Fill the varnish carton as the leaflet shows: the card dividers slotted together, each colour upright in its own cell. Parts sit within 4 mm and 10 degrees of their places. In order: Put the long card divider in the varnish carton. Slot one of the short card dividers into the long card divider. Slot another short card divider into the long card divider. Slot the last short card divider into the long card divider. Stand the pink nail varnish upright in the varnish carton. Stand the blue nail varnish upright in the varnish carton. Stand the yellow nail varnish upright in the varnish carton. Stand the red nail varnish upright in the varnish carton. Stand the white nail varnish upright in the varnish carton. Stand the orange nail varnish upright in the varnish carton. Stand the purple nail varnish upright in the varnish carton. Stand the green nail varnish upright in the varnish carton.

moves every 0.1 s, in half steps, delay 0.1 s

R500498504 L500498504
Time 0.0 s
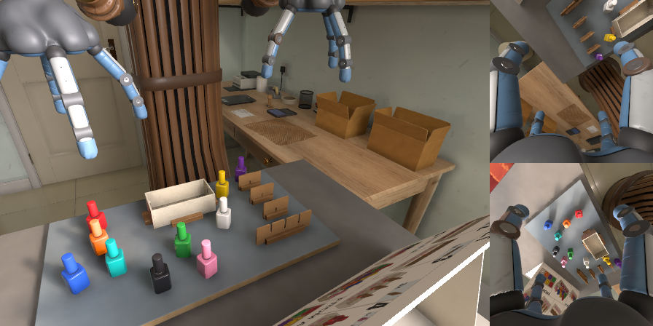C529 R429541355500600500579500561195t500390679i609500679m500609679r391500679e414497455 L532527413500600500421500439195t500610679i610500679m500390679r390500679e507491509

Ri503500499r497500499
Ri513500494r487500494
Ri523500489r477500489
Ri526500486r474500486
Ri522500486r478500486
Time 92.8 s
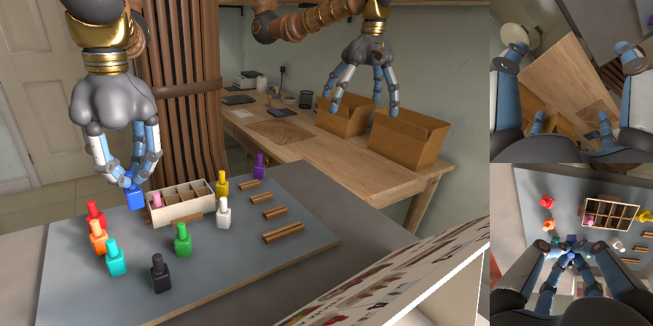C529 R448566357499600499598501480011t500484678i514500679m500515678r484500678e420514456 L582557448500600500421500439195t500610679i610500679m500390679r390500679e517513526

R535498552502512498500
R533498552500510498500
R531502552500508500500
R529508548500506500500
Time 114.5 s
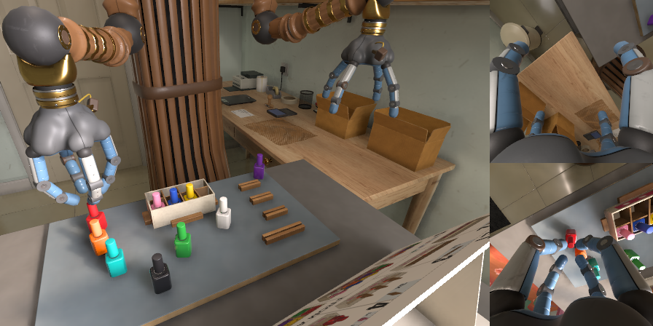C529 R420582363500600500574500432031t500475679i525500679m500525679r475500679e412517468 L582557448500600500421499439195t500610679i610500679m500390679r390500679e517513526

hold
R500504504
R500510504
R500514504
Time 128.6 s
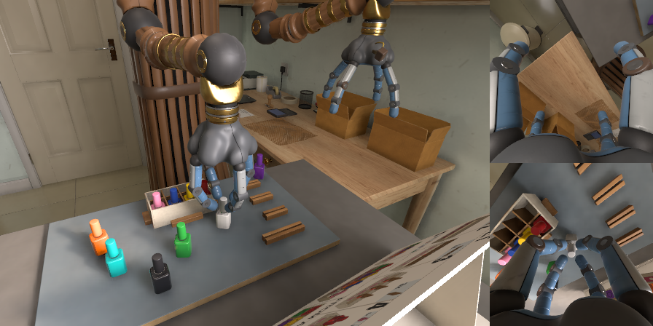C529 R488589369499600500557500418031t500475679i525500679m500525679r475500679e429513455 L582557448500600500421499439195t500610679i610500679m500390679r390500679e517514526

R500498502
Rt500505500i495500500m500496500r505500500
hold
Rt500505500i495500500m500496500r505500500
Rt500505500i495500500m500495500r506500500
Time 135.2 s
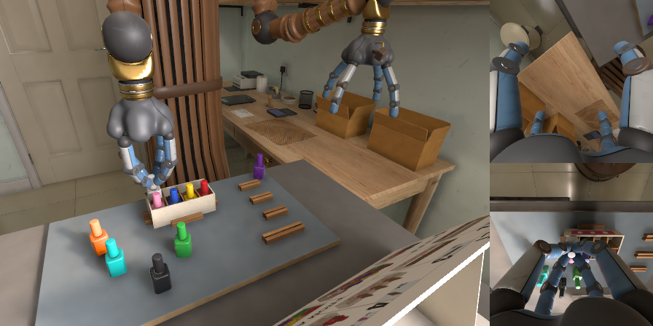C529 R448582380499600500595500470011t500485679i516500679m500516679r485500679e411517477 L582557448500600500421499439195t500610679i610500679m500390679r390500679e517513526

R500508502
R500508502
R500510502
R500510502
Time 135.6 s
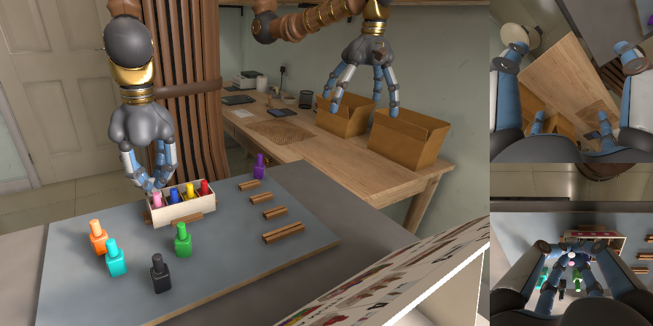C529 R448585380500600500595500470011t500485679i516500679m500516679r485500679e411517477 L582557448500600500421499439195t500610679i610500679m500390679r390500679e517513526

R500510502
R500508504
R500506504
R500504504
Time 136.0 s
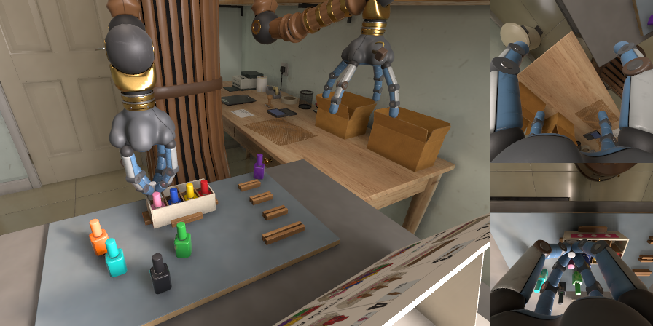C529 R448587380500600500595500470011t500485679i516500679m500516679r485500679e411517477 L582557448500600500421499439195t500610679i610500679m500390679r390500679e517513526

R500502502
R500502502
hold
hold
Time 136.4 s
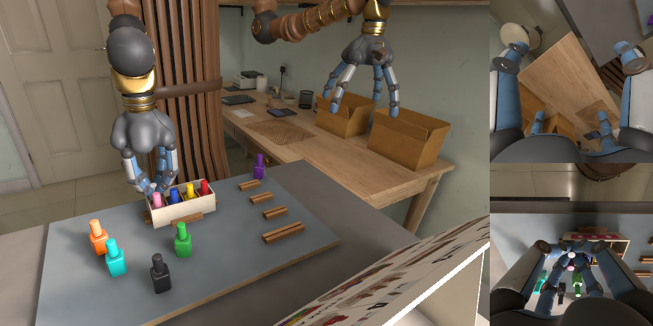C529 R448588380500600500595500470011t500485679i516500679m500516679r485500679e410517478 L582557448500600500421499439195t500610679i610500679m500390679r390500679e517513526

hold
Rt500504498i495500497m500495497r506500497
Rt500501500i499500500m500499500r501500500
Rt500499500i501500500m500501500r499500500
Rt500498500i502500500m500502500r498500500
Rt500498499i502500499m500502499r498500499
Rt500497499i503500499m500503499r497500499
Rt500498500i502500500m500502500
Rm500500501
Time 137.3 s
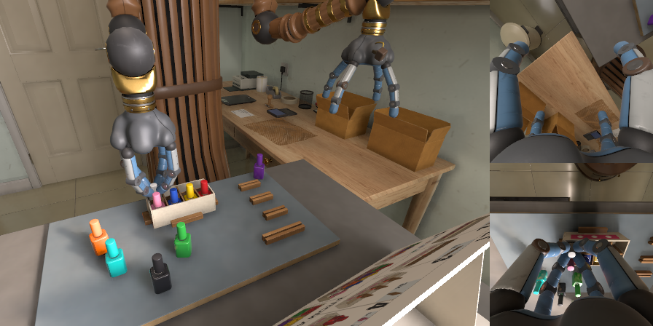C529 R448588380500600500595500470017t500482678i518500679m500519678r482500679e410517478 L582557448500600500421499439195t500610679i610500679m500390679r390500679e517513526

Rr498500500
Rm500499500r499500500
Rt500499500
hold
Rm500501500
R500496502
R500490502
R500484502
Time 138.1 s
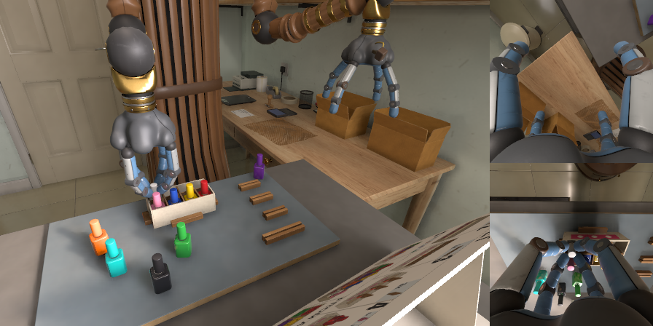C529 R448588380500600500595500470020t500480679i520500679m500519679r480500679e410517478 L582557448500600500421499439195t500610679i610500679m500390679r390500679e517513526

R498480502
R498478502t500495500i505500500m500506500r495500500
R498478502
R494476494500498500500m500505500
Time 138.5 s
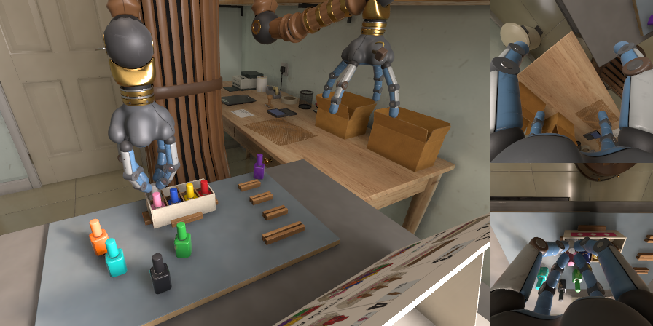C529 R448584380500600500595500470022t500479679i521500679m500520679r479500679e410517478 L582557448500600500421499439195t500610679i610500679m500390679r390500679e517513526

R487472481500496500500
R478476469500494500500
R470488462500490500500
R469496456500488500500
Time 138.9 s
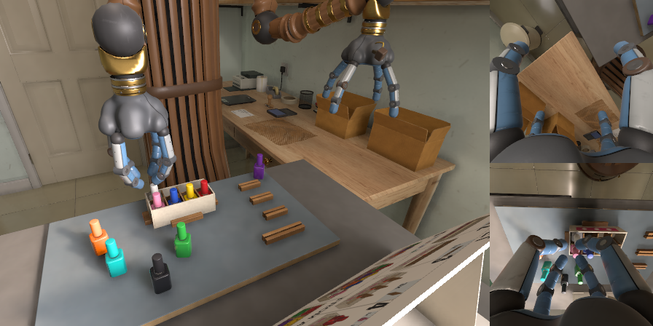C529 R445579376500600500596500473031t500475679i525500679m500525679r475500679e412517475 L582557448500600499421499439195t500610679i610500679m500390679r390500679e517513526

R469498454500488500500
R469496454500488500500
R469496454498488500500
R471496454498488502500
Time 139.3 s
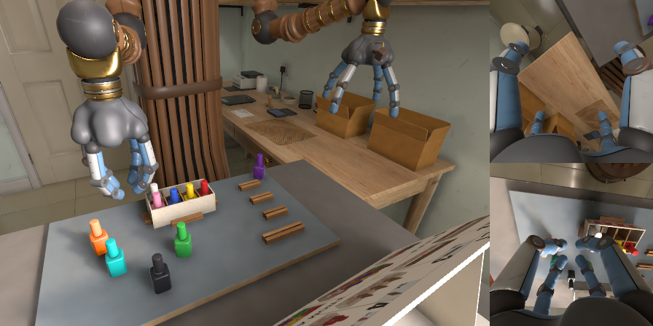C529 R438579365500600500598500482031t500475679i525500679m500525679r475500679e414517466 L582557448500600500421499439195t500610679i610500679m500390679r390500679e517513526

R471496454500490502500
R471498456500490500500
R471502458498492500500
R476506468498494502500
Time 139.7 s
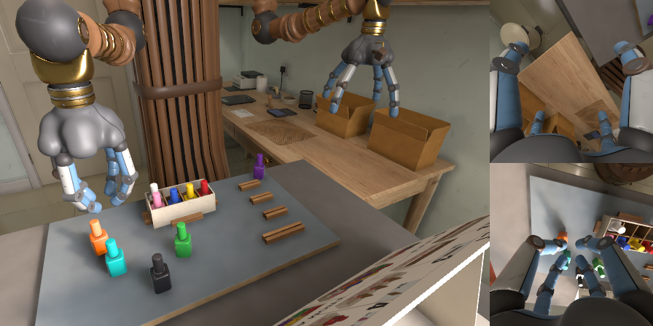C529 R431578354500600501600500491031t500475679i525500679m500525679r475500679e417515457 L582557448500600500421499439195t500610679i610500679m500390679r390500679e517513526

R487512485
R496512496498500500500
hold
hold
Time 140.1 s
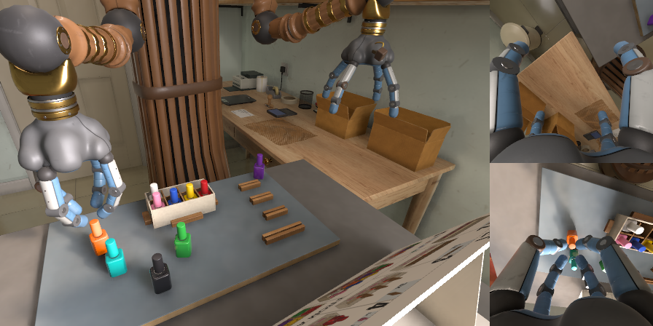C529 R428581349500600500600500493031t500475679i525500679m500525679r475500679e417514453 L581557448500600500421500439195t500610679i610500679m500390679r390500679e517514526

hold
hold
R502504502
R502512502
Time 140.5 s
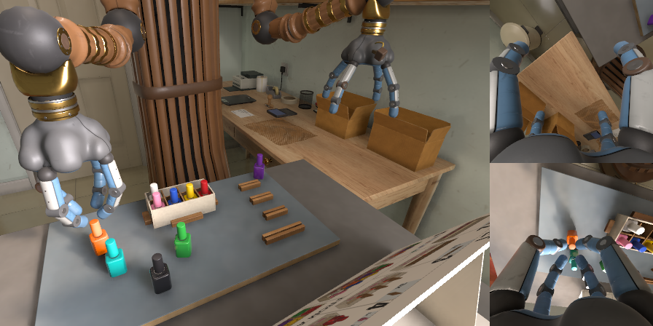C529 R428581349500600500600500493031t500475679i525500679m500525679r475500679e417514454 L582557448500600500421499439195t500610679i610500679m500390679r390500679e517513526

R502516504500502500500
R502516504
R502516504500502500500
R502518502
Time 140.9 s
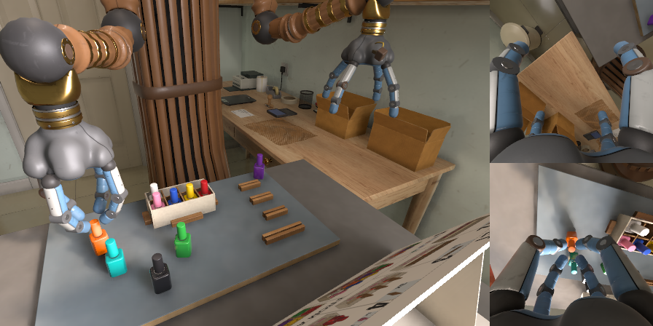C529 R428585350500600500600500492031t500475679i525500679m500525679r475500679e417514454 L582557448500600500421499439195t500610679i610500679m500390679r390500679e517513526

R502516502498502500500
R502512502
hold
hold
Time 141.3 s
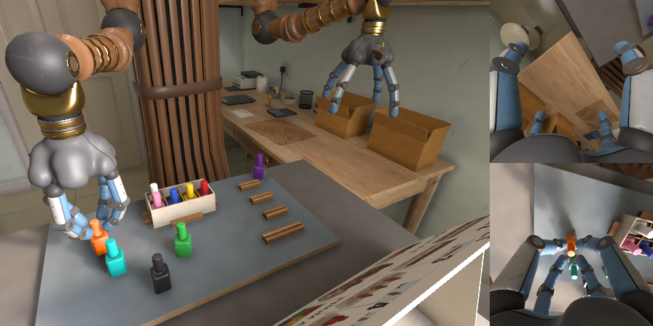C529 R429589350500600500600500491031t500475679i525500679m500525679r475500679e417514454 L582557448500600500421499439195t500610679i610500679m500390679r390500679e517513526

Rt500503500i497500500m500498500r503500500
Rt500505500i495500500m500495500r505500500
Rt500505500i494500500r505500500
Rt500505500i494500500m500495500r505500500
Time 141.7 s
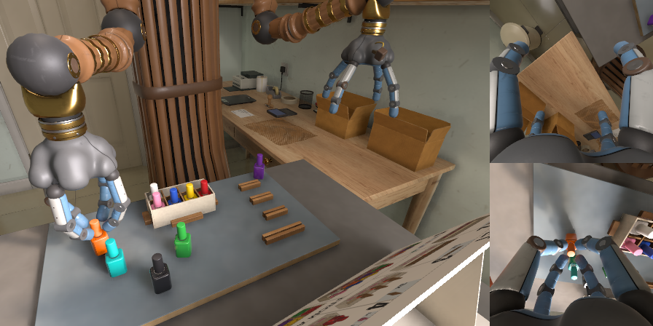C529 R429589350500600499600500491027t500477679i523500679m500524679r477500679e417514454 L582557448500600500421499439195t500610679i610500679m500390679r390500679e517513526

Rt500505500i494500500m500495500r505500500
Rt500505500i494500500m500495500r506500500
Rt500506500i494500500m500495500r506500500
Rt500501500i498500499m500494500r503500500
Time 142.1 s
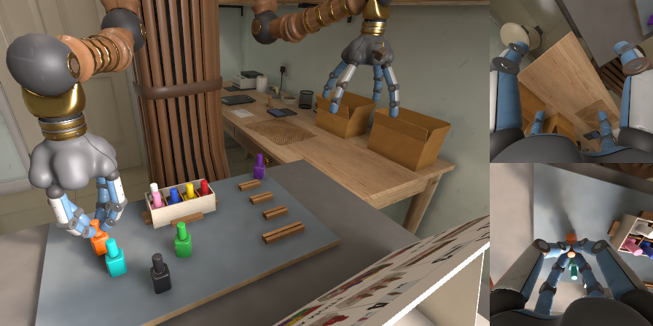C529 R429589349500600499600500491015t500483679i517500680m500518679r482500679e417514454 L582557448500600500421499439195t500610679i610500679m500390679r390500679e517513526

Rt500503498i495500497m500497498r504500497
Rt500506496i489500494m500492495r510500494
Rt500511494i484500491m500487492r515500491
Rt500511494i483500490m500485491r516500491
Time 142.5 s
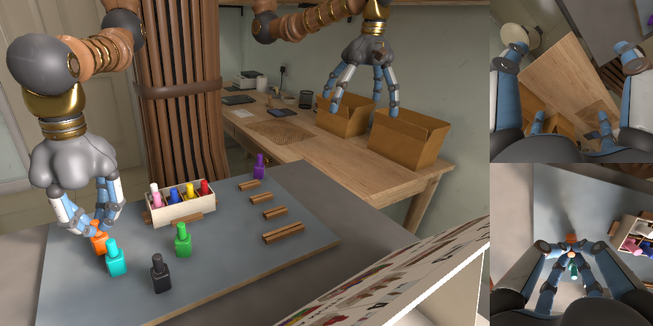C529 R429589350500600499600500491012t500484679i516500680m500516679r484500679e417514454 L582557448500600500421499439195t500610679i610500679m500390679r390500679e517513526

hold
hold
hold
R500492502i484500491
